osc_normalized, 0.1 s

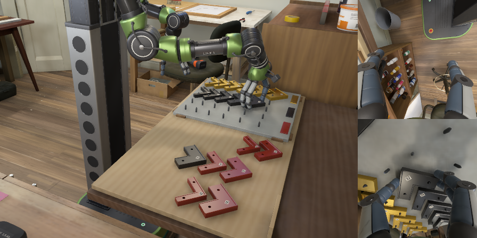R 551 15 940, 0 0 -100, -44 -90 0, 72, tips 0 -45 146, 12 42 147, -12 47 146. L 136 203 917, 26 -10 -96, -94 22 -27, 126, tips 0 75 145, 12 -74 147, -12 -74 147. Base. Camera 713 -1052 1420, -35 81 -48, 91 41 3

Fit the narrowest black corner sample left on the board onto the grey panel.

[0.000, 0.000, 0.000, 0.000, 0.000, 0.000, 0.08, 0.000, 0.000, 0.000, 0.000, 0.000, 0.000, 0.000, 0.000, 0.000, 0.000, 0.000, 0.000, 0.000, 0.000, 0.000, -1.00, 0.000, 0.000, 0.000, 0.000, 0.000, 0.000, 0.000, 0.000, 0.000, 0.000, 0.000, 0.000]
